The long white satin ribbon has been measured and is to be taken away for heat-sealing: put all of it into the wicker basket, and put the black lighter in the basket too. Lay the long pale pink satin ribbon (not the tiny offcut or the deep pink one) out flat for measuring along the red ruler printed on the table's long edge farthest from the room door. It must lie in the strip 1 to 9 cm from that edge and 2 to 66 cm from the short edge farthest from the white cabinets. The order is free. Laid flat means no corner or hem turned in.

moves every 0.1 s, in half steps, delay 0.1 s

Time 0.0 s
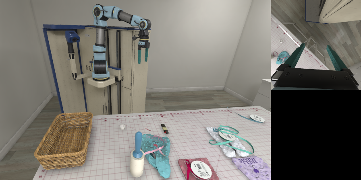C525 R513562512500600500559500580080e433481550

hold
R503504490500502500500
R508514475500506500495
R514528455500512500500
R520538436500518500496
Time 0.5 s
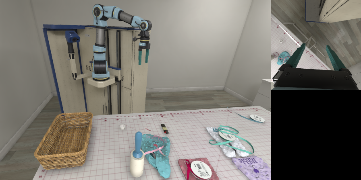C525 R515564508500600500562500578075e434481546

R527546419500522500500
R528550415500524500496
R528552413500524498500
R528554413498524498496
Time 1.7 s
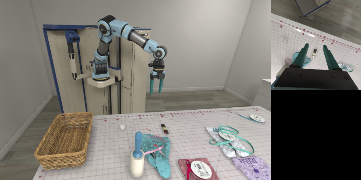C525 R534598453499600500593500536052e456502488

R528554415500524500500
R527556419500522500500
R525564421498520498500
R523570429498516498500
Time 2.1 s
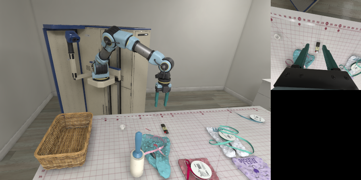C525 R540610434499600501598500519047e464516476

R521576442498512500500
R514582455498506500503
R509570469
R506550481500500498496
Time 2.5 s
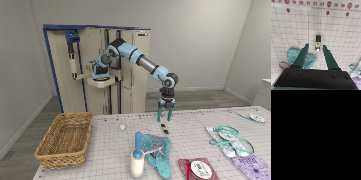C525 R544628422499600500599501512050e473531468

R503528492
hold
hold
hold
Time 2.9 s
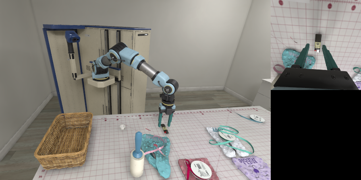C525 R545633420500600501599500512046e475537466

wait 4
R498496502
hold
hold
hold
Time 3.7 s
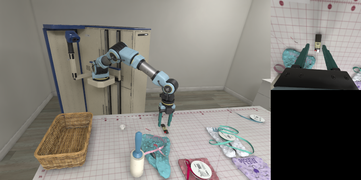C525 R545633420500600500599500512046e474536466

R500502500
R502506500
R504508502
R504508502
R502508502
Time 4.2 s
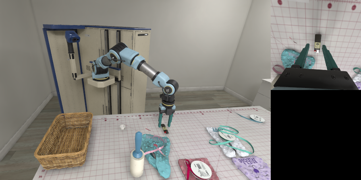C525 R545634420500600501599500512046e475537466

R502508502
R504508502
R502510500
R500510500
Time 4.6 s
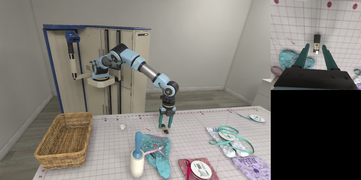C525 R546636420500600500599500512046e476539465

R500508502
R500508502
R498510500e495506494
R498510500e495508492
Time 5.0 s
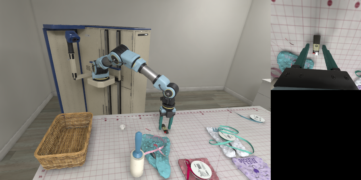C525 R546639420500600500599500512046e476540465

R500508500
R498498500
hold
hold
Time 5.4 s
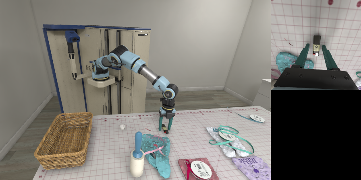C525 R546640420500600500599500512046e476541464

R500498502
hold
hold
R498498500500500500460
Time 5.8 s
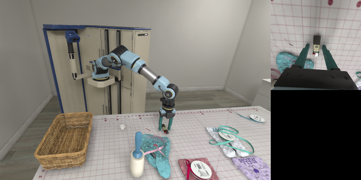C525 R546640420500600500599500512046e476541464

R500498500500500500460
R500498500500500500460
hold
hold
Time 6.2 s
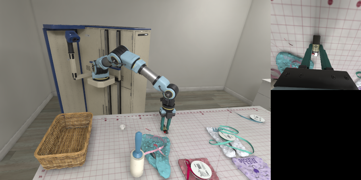C525 R546640420500600500599500512024e476541464

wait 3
R494478501
R488456499
R482428498
R476412498500500500500
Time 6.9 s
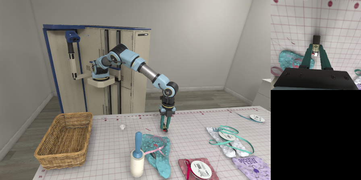C525 R545635420500600500599500512023e475538465

R461404496
R445410491
R424426487500498500500
R410446486
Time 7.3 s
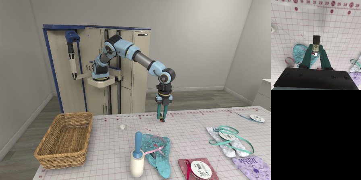C525 R537616419500600500599500512023e466526468

R400464485e424454507
R394474484
R392482482
R392488482
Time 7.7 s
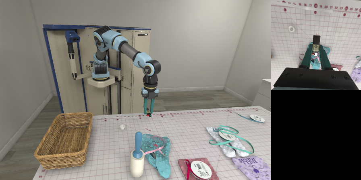C525 R516608415500600499599500512023e451515471

R392490482500498500500
R394490482
R394490484
R392490482
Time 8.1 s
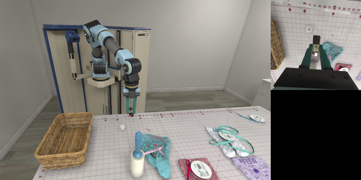C525 R492606411501600499599499513023e437508474

R392492482e441488512
R392492482500498502500e441490510
R394492484
R394494484
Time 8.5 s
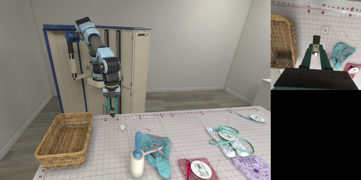C525 R469604406500600499599500514023e424505476

R392494482
R392494482
R392494482
R394498482500498500500
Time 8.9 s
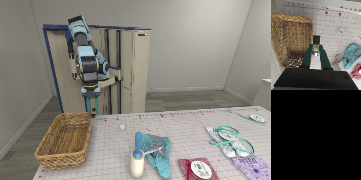C525 R445603402500600499599500514023e413504479

R400518483
R414542488
R443572491e466534475
R471592495
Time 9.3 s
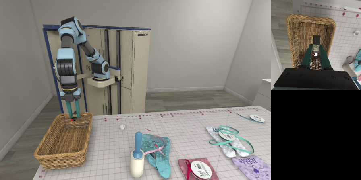C525 R424607398500600500599500515023e404507478

R490600499500500502500
R496590500
R498572500500500500500
R500548502
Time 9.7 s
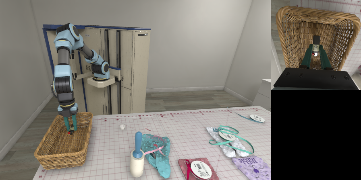C525 R420626398500600500599500515023e401515471

R500530502
R500522502
R500512500
hold
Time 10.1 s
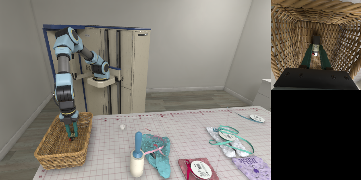C525 R419636398500600500599500515023e401519467

hold
R500498502
R500498502500500500519
hold
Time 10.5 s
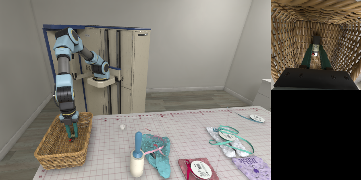C525 R420637398500600500599500515024e401520467

hold
hold
R500496500
R500482500500498500500
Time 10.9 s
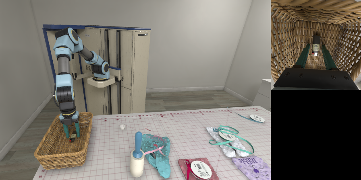C525 R420637397500600500599500515042e401520467

R500462502500496500500
R500434502500492500500e492472527
R500416500500490500500
R498404502500488500500
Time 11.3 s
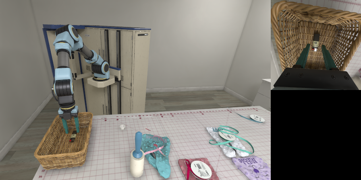C525 R420627397500600500598500520042e400516470

R505400506500486498500
R514406517500480498500
R525420530500472500503
R536444545500468500500
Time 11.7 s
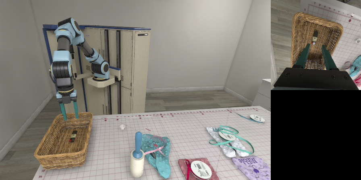C525 R422607400500600499595500533043e401507479

R543470552500466500495e506470540
R548488558500464500500e505474534
R548498558500466500500e509476531
R550500560502466500500
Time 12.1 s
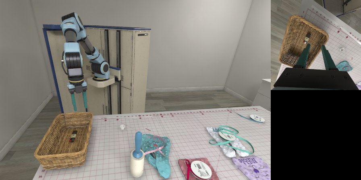C525 R431601411500600499583500556040e403500488

R550500560502464500500
R550500560500464500500
R550502560500464500497
R550502560500466500500
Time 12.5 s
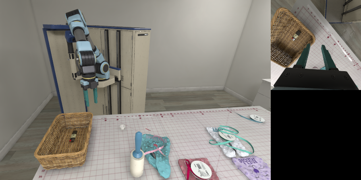C525 R442601424500600499565501576040e406495494

R550502560500466500500
R550500560502464500500e510488521
R550502560502464500500e508490519
R547506556500464500500
